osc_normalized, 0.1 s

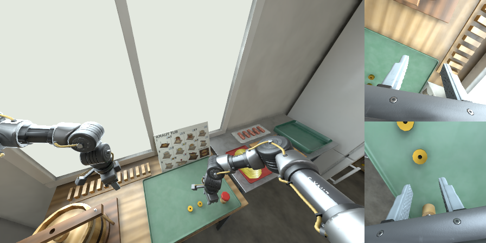R 428 -110 84, 0 0 -100, 95 33 0, 46. L 381 343 288, 0 0 -100, 77 64 0, 56. Base. Camera 138 7 862, 78 7 -62, 9 -100 0

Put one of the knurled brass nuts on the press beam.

[-0.025, 0.059, -0.066, 0.001, -0.010, 0.115, 0.17, 0.009, -0.036, 0.006, 0.000, 0.000, 0.000, -0.01, 0.000, 0.000, 0.000]
